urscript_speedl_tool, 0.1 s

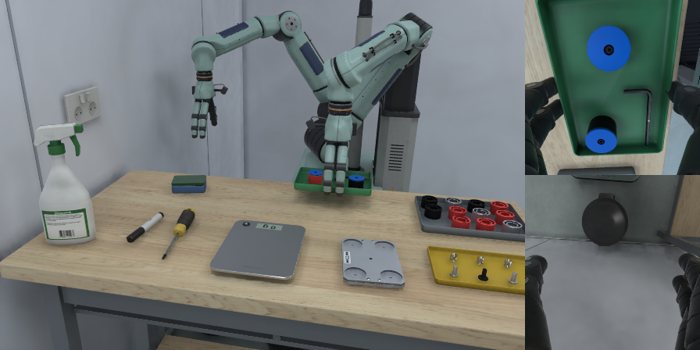R -212 426 1633, 0 100 0, -21 0 -98, 152, tips 0 -92 177, 15 90 178, -15 90 178. L 198 428 1106, 0 100 0, 21 0 98, 124, tips 0 76 176, 15 -70 178, -15 -70 178. Camera 496, 0 36 93, 100 0 0

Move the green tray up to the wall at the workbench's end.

speedl(in_tool([0.000, 0.000, 0.000, 0.00, 0.00, 0.00]), a=5) # right
rq_move(0) # right
set_thumb([0.000, 0.000, 0.000]) # right
set_index([0.000, 0.000, 0.000]) # right
set_middle([0.000, 0.000, 0.000]) # right
speedl(in_tool([0.010, -0.003, -0.007, 0.00, 0.00, 0.04]), a=5) # left
rq_move(72) # left
set_thumb([0.000, 0.000, 0.000]) # left
set_index([0.000, 0.000, 0.000]) # left
set_middle([0.000, 0.000, 0.000]) # left
